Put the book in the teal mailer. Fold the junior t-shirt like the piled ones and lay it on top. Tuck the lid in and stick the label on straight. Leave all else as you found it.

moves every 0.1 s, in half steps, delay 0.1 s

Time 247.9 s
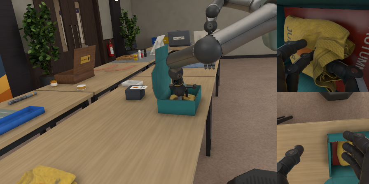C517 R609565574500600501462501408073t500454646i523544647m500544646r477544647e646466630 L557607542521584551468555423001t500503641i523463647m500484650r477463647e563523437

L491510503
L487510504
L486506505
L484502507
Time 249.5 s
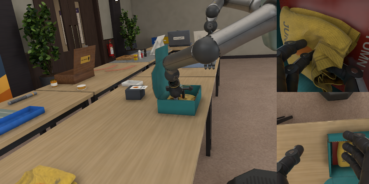C517 R609565574500600501462501408073t500454646i523544647m500544646r477544647e646466630 L552610544521584551468555423001t500502641i523463647m500483651r477462647e562524441

hold
L503494497491500503500t500524504i500516500m500495495r500516500
L500490494484500507500t500532504i500512500m500490494r500513500
L500490494483500508500t500538502i500506500m500485494r500506500
L503492494483500508500t500521501i500496500m500487500r500496500
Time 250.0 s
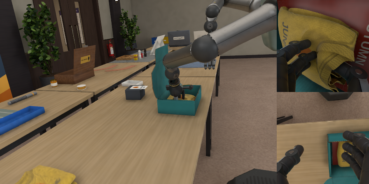C517 R609565574500600501462501408073t500454646i523544647m500544646r477544647e646466630 L552609544519587546466549420019t500517644i523473647m500481646r477472647e561522443

L502492493481500507500t500512500i500491500m500489502r500492500
L500496492481500507500t500510500i500489500m500490502r500490500
L499498493481500507500i500490500m500491501r500490500
L499498493483500508500
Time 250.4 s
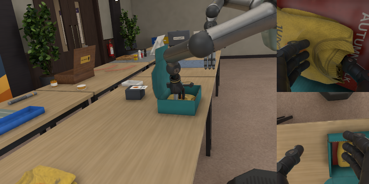C517 R609565574500600501462501408073t500454646i523544647m500544646r477544647e646466630 L552608542514593534464537414055t500538645i523466647m500465647r477466647e560519449

L497496494483500508500t500502500
L497496494480500508500
L499498493481500507500
L500498494483500508500
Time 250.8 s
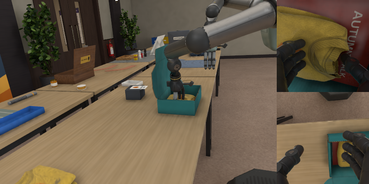C517 R609565574500600501462501408073t500454646i523544647m500544646r477544647e646466630 L551608541509597521463523410065t500543645i523460647m500460647r477460647e560516457

L499500493483500508500
L500498492481500507500
L500498492481500507500e505482548
L502498493483500508500
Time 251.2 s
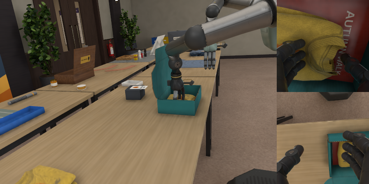C517 R609565574500600501462501408073t500454646i523544647m500544646r477544647e646466630 L550608539504600508462509408066t500543645i523460647m500459647r477459647e560514465

L501494496489500505500e504478533
L500486497
L499476499r500500499e497470508
L501470499e494458508
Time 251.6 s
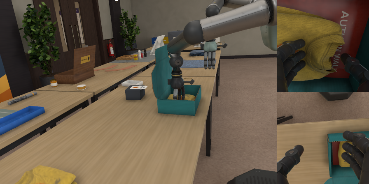C517 R609565575500600501462501408073t500454646i523544647m500544646r477544647e646466630 L550607538500600500461500408066t500543645i523459647m500459647r477459647e560509471

L503468500500504500500e496460507
L504470499500512500500e497468503
L504478499500520500500r500500501e498470507
L503488500500528500500e501474507
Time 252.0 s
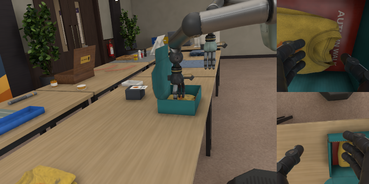C517 R609565574500600501462501408073t500454646i523544647m500544646r477544647e646466630 L550601539500600500458500409066t500543645i523459647m500459647r477459646e559501471

L501490501500532500500
L504490501500532500500
L504490501500532500500
L506490500500532500500
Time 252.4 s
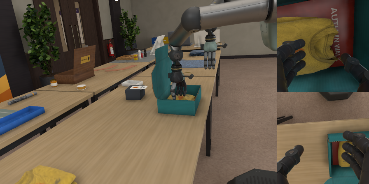C517 R609565574500600501462501408073t500454646i523544647m500544646r477544647e646466630 L550598539500600500439500421066t500543645i523459647m500459647r477459647e559496472

L503490500500532500500
L503490500500532500500
L503490500501532499500
L503490500501532499500
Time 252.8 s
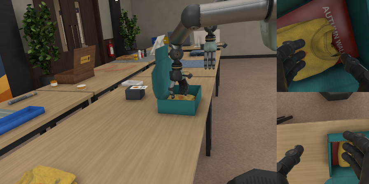C517 R609565574500600501462501408073t500454646i523544647m500544646r477544647e646466630 L551597540500600500421499438066t500543645i523459647m500459647r477459647e559494473

L501490499500532500500
L503490500500532500500
L506490500500532500500
L507490502500532500500
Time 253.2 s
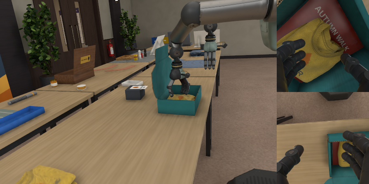C517 R609565574500600501462501408073t500454646i523544647m500544646r477544647e646466630 L551595540500600500409500459066t500543645i523459647m500459647r477459647e559491473

L504490501500532500500
L501488501500532500500
L501488501500532500500e503482509
L504490501500532500500e503482509
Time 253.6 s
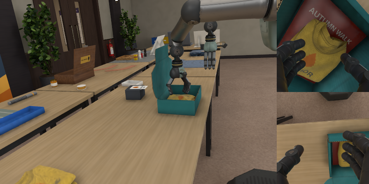C517 R609565574500600501462501408073t500454646i523544647m500544646r477544647e646466630 L552593541500600500402500483066t500543645i523459647m500459647r477459647e560488474

L504488501501532501500e503486506
L504490501500532500500
L503490500500532500500
L503488500500532500500
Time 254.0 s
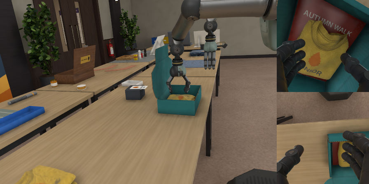C517 R609566574500600501462501408073t500454646i523544647m500544646r477544647e646466630 L552591541500600500400500507066t500543645i523459647m500459647r477459647e560485476

L504488499500532500500
L504490499500530500500
L504492499500526500500
L504494499500518500500
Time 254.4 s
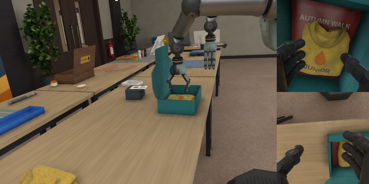C517 R609565574500600501462501408073t500454646i523544647m500544646r477544647e646466630 L553589542500600499405500530066t500543645i523459647m500459647r477459647e561482476

L504498499500510500500
hold
hold
L500498497
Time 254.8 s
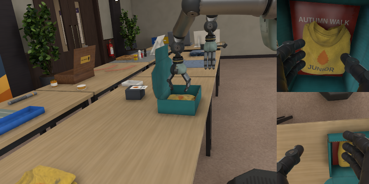C517 R609565574500600501462501408073t500454646i523544647m500544646r477544647e646466630 L553588542500600499408500539066t500543645i523459647m500459647r477459647e561481477

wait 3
L500498497
hold
L501498496
hold
hold
L493508484
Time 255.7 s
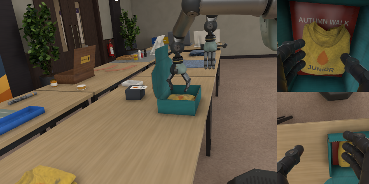C517 R609565574500600501462501408073t500454646i523544647m500544646r477544647e646466630 L553588542500600499408500539066t500543645i523459647m500459647r477459647e561481476

L485516473
L484520466
L487520466
L488520467
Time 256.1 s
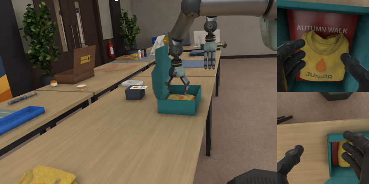C517 R609565574500600501462501408073t500454646i523544647m500544646r477544647e646466630 L550592536500600499408500539066t500543645i523459647m500459647r477459647e560482473

L488518470
L495510480
hold
hold
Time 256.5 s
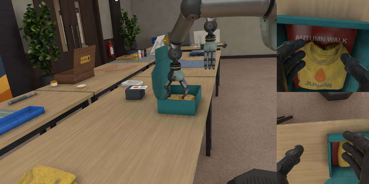C517 R609565574500600501462501408073t500454646i523544647m500544646r477544647e646466630 L548595532500600499408500539066t500543645i523459647m500459647r477459647e558484469

hold
L501500499
hold
L501500499
hold
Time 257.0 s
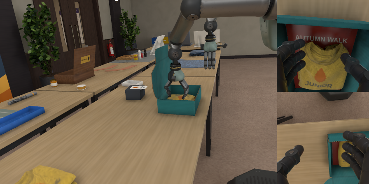C517 R609565574500600501462501408073t500454646i523544647m500544646r477544647e646466630 L548596532500600499408500539066t500543645i523459647m500459647r477459647e558485469

hold
L501504501t500498501i500502500m500502500r500502500
L503508506t500495501i500505500m500505500r500505500
L505514509t500491500i500508500m500508500r500508500
L504516510t500489500i500510500m500510500r500510500
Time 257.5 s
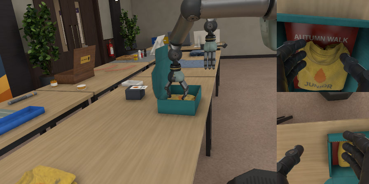C517 R609565574500600501462501408073t500454646i523544647m500544646r477544647e646466630 L548597533500600499408500539060t500540645i523462647m500462647r477462647e559485470

L505520511t500489500i500511500m500511500r500511500
L507520513t500496499i500503499m500502499r500502499
L505520511t500499500i500501500m500501500r500501500
L501520510t500497500i500502500m500503500r500503500
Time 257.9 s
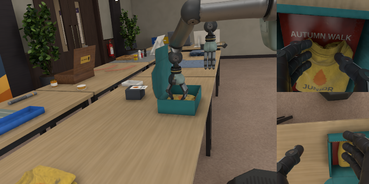C517 R609565574500600501462501408073t500454646i523544647m500544646r477544647e646466630 L549602536500600499408500539042t500531645i523471647m500471647r477471647e559489473

L503524506t500496500i500502500m500502500r500503500
L501524501t500492498i500504499m500504499r500504499
L501524499t500499500i500501500m500501500r500501500
L501524499t500497500i500502500m500503500r500503500
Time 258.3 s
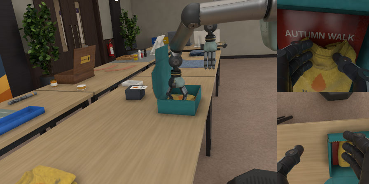C517 R609565574500600501462501408073t500454646i523544647m500544646r477544647e646466630 L549607537500600499408500539035t500526644i523474646m500474646r477474646e560493476

L501518499t500494499i500504500m500504500r500504500
L503514497
Lt500496500
Lt500499500r500502500
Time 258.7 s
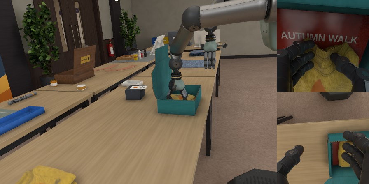C517 R609565574500600501462501408073t500454646i523544647m500544646r477544647e646466630 L549610537500600499408500539027t500522644i523477646m500477646r477476646e561495477

L500506497m500501500
hold
Lt500501500
Lr500501500
Lt500507501i500494501m500494501r500495501
Lt500519501i500482501m500482501r500483501
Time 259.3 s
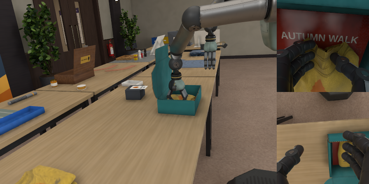C517 R609565574500600501462501408073t500454646i523544647m500544646r477544647e646466630 L549610537500600500408501539027t500523644i523478646m500478646r477477646e561496477

Lt500526501i500475500m500475501r500476501
Lt500524500i500479499m500476500r500476500
Lt500520498i500488499m500479499r500479499
L504506496501500501500t500514499m500484499r500483499
